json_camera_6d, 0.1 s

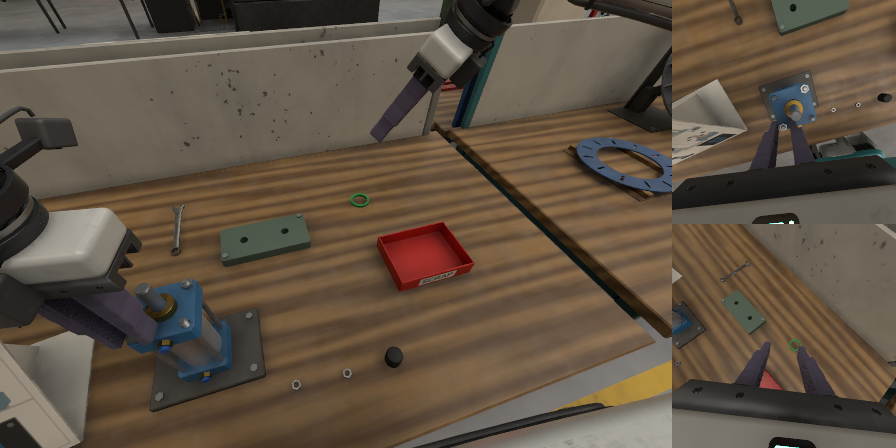R 89 -171 475, -42 38 83, 55 -62 56, 50. L -228 120 307, 0 67 74, 99 -10 9, 21. Base. Camera 499, 0 -67 -74
{"right": {"position": [0.089, -0.171, 0.475], "rotation": [-0.726, -0.686, -0.052, 0.546, -0.621, 0.562], "gripper": 0.050}, "left": {"position": [-0.228, 0.120, 0.307], "rotation": [-0.136, -0.736, 0.663, 0.991, -0.100, 0.092], "gripper": 0.021}, "base": [0.000, 0.000, 0.000]}

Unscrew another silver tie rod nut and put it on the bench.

{"right": {"position": [0.089, -0.171, 0.475], "rotation": [-0.726, -0.686, -0.052, 0.546, -0.621, 0.562], "gripper": 0.050}, "left": {"position": [-0.228, 0.117, 0.303], "rotation": [0.108, -0.738, 0.666, 0.994, 0.081, -0.071], "gripper": 0.027}, "base": [0.000, 0.000, 0.000]}
